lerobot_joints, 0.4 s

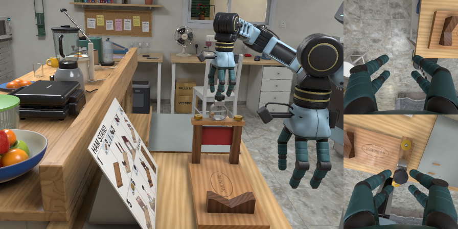R joints 119 22 -94 81 -65 100 -45, 476 -63 302, 1 0 -100, 27 -96 0, 34, tips 19 -25 131, 19 25 131, -19 24 131, -19 -24 131. L joints 127 82 -100 94 -83 116 -75, 401 468 281, 0 0 -100, 2 -100 0, 46, tips 19 31 131, 19 -31 131, -19 -31 131, -19 31 131. Torso joints 682. Base. Camera 646 1018 573, -1 -95 -32, -100 0 3
{"right_j1.pos": 118.9, "right_j2.pos": 21.5, "right_j3.pos": -94.4, "right_j4.pos": 80.8, "right_j5.pos": -64.7, "right_j6.pos": 100.0, "right_j7.pos": -45.4, "right_grip.pos": 30, "right_thumb_x.pos": 18.6, "right_thumb_y.pos": -25.2, "right_thumb_z.pos": 131.4, "right_index_x.pos": 18.6, "right_index_y.pos": 24.6, "right_index_z.pos": 131.0, "right_middle_x.pos": -18.6, "right_middle_y.pos": 24.0, "right_middle_z.pos": 131.3, "right_ring_x.pos": -18.6, "right_ring_y.pos": -24.5, "right_ring_z.pos": 131.4, "left_j1.pos": 127.3, "left_j2.pos": 81.8, "left_j3.pos": -100.4, "left_j4.pos": 94.1, "left_j5.pos": -82.5, "left_j6.pos": 115.6, "left_j7.pos": -75.3, "left_grip.pos": 41, "left_thumb_x.pos": 18.6, "left_thumb_y.pos": 31.0, "left_thumb_z.pos": 130.8, "left_index_x.pos": 18.6, "left_index_y.pos": -31.1, "left_index_z.pos": 131.3, "left_middle_x.pos": -18.6, "left_middle_y.pos": -31.0, "left_middle_z.pos": 130.9, "left_ring_x.pos": -18.6, "left_ring_y.pos": 30.8, "left_ring_z.pos": 130.9, "t1.pos": 682.1, "forward.pos": 0.0, "left.pos": 0.0, "turn_left.pos": 0.0}

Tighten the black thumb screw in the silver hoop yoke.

{"right_j1.pos": 118.3, "right_j2.pos": 21.7, "right_j3.pos": -94.7, "right_j4.pos": 81.5, "right_j5.pos": -65.2, "right_j6.pos": 99.3, "right_j7.pos": -45.1, "right_grip.pos": 32, "right_thumb_x.pos": 18.6, "right_thumb_y.pos": -25.9, "right_thumb_z.pos": 131.4, "right_index_x.pos": 18.6, "right_index_y.pos": 26.2, "right_index_z.pos": 131.0, "right_middle_x.pos": -18.6, "right_middle_y.pos": 25.6, "right_middle_z.pos": 131.4, "right_ring_x.pos": -18.6, "right_ring_y.pos": -26.2, "right_ring_z.pos": 131.5, "left_j1.pos": 127.3, "left_j2.pos": 81.8, "left_j3.pos": -100.4, "left_j4.pos": 94.1, "left_j5.pos": -82.5, "left_j6.pos": 115.6, "left_j7.pos": -75.3, "left_grip.pos": 41, "left_thumb_x.pos": 18.6, "left_thumb_y.pos": 31.1, "left_thumb_z.pos": 130.7, "left_index_x.pos": 18.6, "left_index_y.pos": -31.2, "left_index_z.pos": 131.2, "left_middle_x.pos": -18.6, "left_middle_y.pos": -31.2, "left_middle_z.pos": 130.8, "left_ring_x.pos": -18.6, "left_ring_y.pos": 30.8, "left_ring_z.pos": 130.9, "t1.pos": 682.1, "forward.pos": -0.1, "left.pos": 0.0, "turn_left.pos": 0.0}
